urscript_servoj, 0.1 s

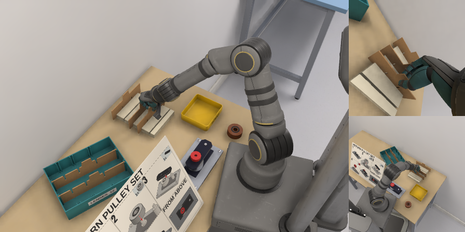R joints 51 28 35 117 -95 22 74, 489 -182 934, -7 -23 -97, 96 -29 0, 13, tips 13 27 105, 17 52 105, 3 52 105. Torso joints 594. Base. Camera 170 670 1981, 16 -62 -77, -96 -27 1
servoj([0.8954, 0.4971, 0.6163, 2.0453, -1.6521, 0.3857, 1.2944])
rq_move(214)
set_thumb([0.013, 0.027, 0.105])
set_index([0.017, 0.052, 0.105])
set_middle([0.003, 0.052, 0.105])
set_torso([0.594])
set_base([0.000, 0.000, 0.0000])

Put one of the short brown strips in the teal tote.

servoj([0.8958, 0.4990, 0.6164, 2.0419, -1.6500, 0.3860, 1.2898])
rq_move(229)
set_thumb([0.013, 0.032, 0.104])
set_index([0.017, 0.049, 0.105])
set_middle([0.003, 0.050, 0.105])
